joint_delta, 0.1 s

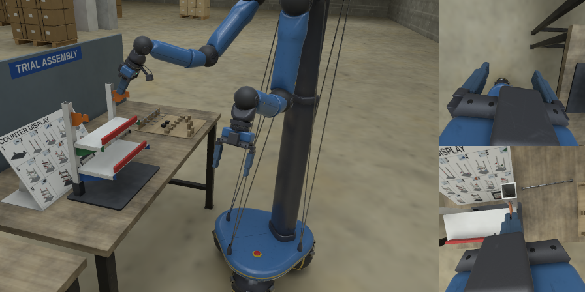R joints -22 38 70 -21 -88 45, 702 -51 1103, 44 -22 -87, -44 -90 0, 2. L joints 45 0 112 0 -92 6, 378 513 1007, 24 25 -94, 77 -64 3, 94. Torso joints 832. Base. Camera 683 1439 1537, -25 -87 -42, -97 25 4

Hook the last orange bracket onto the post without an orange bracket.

R502496505496503499498 L498500500499500501500 B500500500
